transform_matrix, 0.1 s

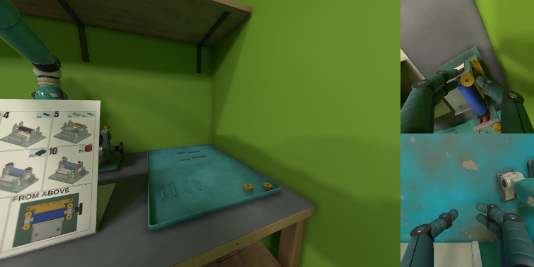R -83 -337 347, 0 0 -100, 34 94 0, 33, tips 0 -26 146, 12 24 147, -12 24 147. L 133 827 975, -1 0 -100, 80 60 -1, 32, tips 0 25 146, 12 -25 147, -12 -24 146. Base. Head 46 11. Camera 170 67 1047, 68 70 -19, 72 -70 0
right matrix: -0.940 0.342 0.001 -0.083 0.342 0.940 0.000 -0.337 -0.001 0.000 -1.000 0.347; gripper: 0.033; thumb: 0.000 -0.026 0.146; index: 0.012 0.024 0.147; middle: -0.012 0.024 0.147
left matrix: -0.595 0.804 -0.006 0.133 0.804 0.595 -0.001 0.827 0.002 -0.005 -1.000 0.975; gripper: 0.032; thumb: 0.000 0.025 0.146; index: 0.012 -0.025 0.147; middle: -0.012 -0.024 0.146
base: 0.000 0.000 0.000
head: 0.801 0.192

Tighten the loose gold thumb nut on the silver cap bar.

right matrix: -0.940 0.342 0.001 -0.083 0.342 0.940 0.000 -0.336 -0.001 0.000 -1.000 0.347
left matrix: -0.906 0.424 -0.004 0.133 0.424 0.906 -0.004 0.828 0.002 -0.005 -1.000 0.975; gripper: 0.033; index: 0.012 -0.024 0.147
head: 0.801 0.191
